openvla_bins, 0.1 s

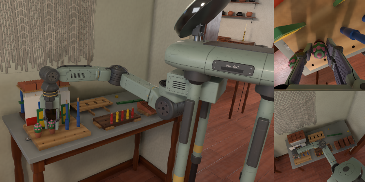R -402 159 1114, -7 94 33, 98 1 18, 34. Base. Camera 590, 7 -94 -33

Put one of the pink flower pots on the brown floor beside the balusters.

129 125 127 128 128 128 65 128 128 128
